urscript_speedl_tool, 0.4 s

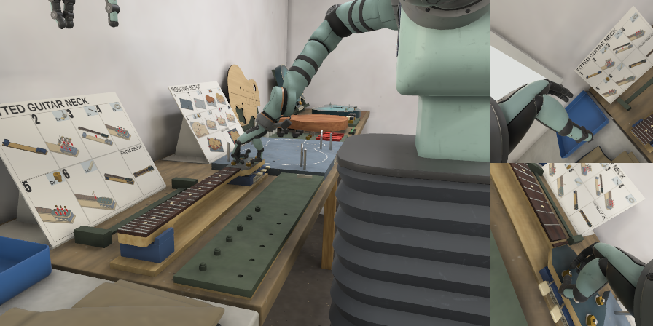R 7 280 1121, 0 100 0, -100 0 -6, 8, tips 14 25 91, 15 54 92, 5 37 62. L -227 -61 631, 0 100 0, 94 0 -34, 70, tips 12 2 105, 18 -80 105, 3 -81 105. Base. Camera 329, 0 24 97, 100 0 0

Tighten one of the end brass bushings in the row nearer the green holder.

speedl(in_tool([-0.001, -0.001, 0.004, 0.00, 0.00, 0.00]), a=5) # right
rq_move(242) # right
set_thumb([0.003, 0.011, 0.000]) # right
set_index([0.003, -0.012, 0.000]) # right
set_middle([0.000, 0.000, 0.000]) # right
speedl(in_tool([0.000, 0.000, 0.000, 0.00, 0.00, 0.00]), a=5) # left
rq_move(34) # left
set_thumb([0.000, 0.000, 0.000]) # left
set_index([0.000, 0.000, 0.000]) # left
set_middle([0.000, 0.000, 0.000]) # left
set_base([0.000, 0.000, 0.000])
